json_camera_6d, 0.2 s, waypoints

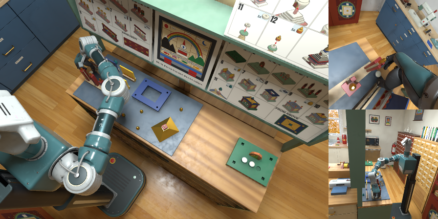R -425 -226 1165, 18 41 90, -97 -10 24, 38, tips 15 21 124, 24 73 125, 7 74 125, -10 41 66, -21 39 60. Base. Camera 1027, -5 -39 -92
{"arm": {"position": [-0.425, -0.226, 1.165], "rotation": [-0.187, 0.908, -0.374, -0.966, -0.102, 0.236], "gripper": 0.038, "thumb": [0.015, 0.021, 0.124], "index": [0.024, 0.073, 0.125], "middle": [0.007, 0.074, 0.125], "ring": [-0.010, 0.041, 0.066], "little": [-0.021, 0.039, 0.060]}, "base": [0.000, 0.000, 0.000]}

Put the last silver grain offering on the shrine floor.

{"arm": {"position": [-0.424, -0.225, 1.168], "rotation": [-0.179, 0.911, -0.372, -0.968, -0.096, 0.233], "gripper": 0.038, "thumb": [0.015, 0.021, 0.124], "index": [0.024, 0.072, 0.125], "middle": [0.007, 0.074, 0.125], "ring": [-0.010, 0.041, 0.065], "little": [-0.022, 0.040, 0.059]}, "base": [0.000, -0.001, -0.001]}
